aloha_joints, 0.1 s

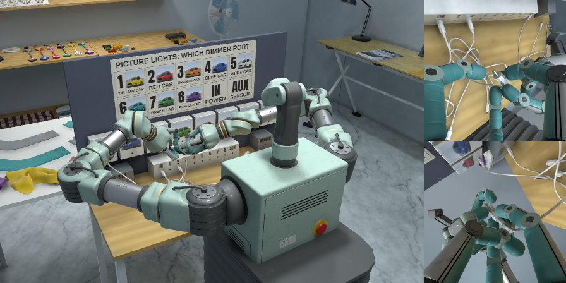R joints 98 38 -106 113 -132 12 97, 536 40 193, 36 87 -34, -85 15 -50, 20, tips 0 28 103, 9 4 148, -15 5 150. L joints 88 42 -77 104 -100 66 -28, 547 58 183, 24 -66 -71, 24 -66 71, 28, tips 0 22 132, 19 -11 133, -19 -11 132. Torso joints 279. Base. Camera -667 623 924, 76 -45 -47, -51 -86 0
[1.529, 0.738, -1.349, 1.819, -1.752, 1.160, -0.484, 0.19, 0.000, 0.022, 0.132, 0.019, -0.011, 0.133, -0.019, -0.011, 0.132, 1.702, 0.662, -1.845, 1.977, -2.309, 0.202, 1.695, 0.14, 0.000, 0.028, 0.103, 0.009, 0.004, 0.148, -0.015, 0.005, 0.150, 0.279, 0.000, 0.000, 0.000]

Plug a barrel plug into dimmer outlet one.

[1.529, 0.733, -1.347, 1.754, -1.719, 1.174, -0.558, 0.20, 0.000, 0.022, 0.132, 0.019, -0.011, 0.133, -0.019, -0.010, 0.132, 1.703, 0.661, -1.845, 1.977, -2.308, 0.202, 1.695, 0.04, 0.000, 0.028, 0.103, 0.000, 0.002, 0.144, -0.006, 0.004, 0.147, 0.279, 0.000, 0.000, 0.000]
